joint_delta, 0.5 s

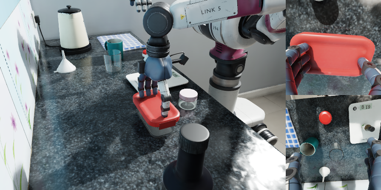R joints 168 15 49 91 -29 -84 -42, 494 -86 1180, 0 0 -100, 0 100 0, 126, tips 0 -75 145, 23 74 147, 0 74 147, -23 74 147. L joints 145 46 42 92 -62 -75 -59, 592 336 981, 1 -1 -100, -1 100 -1, 96, tips 0 59 144, 23 -55 146, 0 -55 146, -23 -55 146. Torso joints 146. Camera 816 830 1330, -30 -80 -52, -94 35 -1

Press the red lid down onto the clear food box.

R506501502500501497501500 L523498493500515487530507t500504502i500493501m500492501r500493500 T499
